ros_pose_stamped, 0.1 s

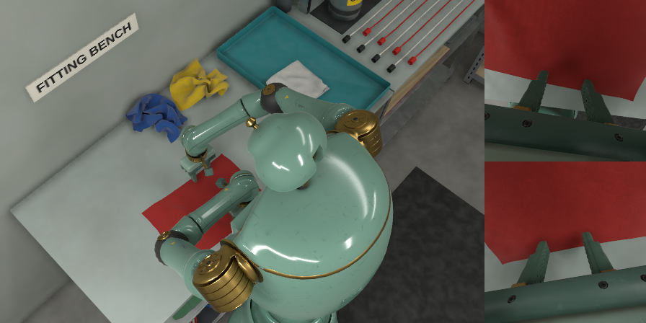R 509 -76 790, -5 1 -100, 9 100 0, 48. L 303 -59 789, 3 1 -100, -9 -100 -1, 48. Base. Camera -143 450 2330, 33 -37 -87, -74 -67 1
right_pose: {position: {x: 0.5090, y: -0.0757, z: 0.7895}, orientation: {x: -0.045, y: -0.999, z: -0.003, w: 0.023}}
right_gripper: {position: 0.0477}
left_pose: {position: {x: 0.3030, y: -0.0594, z: 0.7893}, orientation: {x: -0.999, y: 0.045, z: -0.013, w: 0.004}}
left_gripper: {position: 0.0482}
base: {forward: 0.0000, left: 0.0000, turn_left: 0.000}

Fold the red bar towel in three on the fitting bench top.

right_pose: {position: {x: 0.5116, y: -0.0770, z: 0.7788}, orientation: {x: -0.037, y: -0.999, z: -0.002, w: 0.019}}
left_pose: {position: {x: 0.3046, y: -0.0607, z: 0.7777}, orientation: {x: -0.999, y: 0.036, z: -0.015, w: -0.001}}
base: {forward: 0.0000, left: -0.0002, turn_left: 0.000}
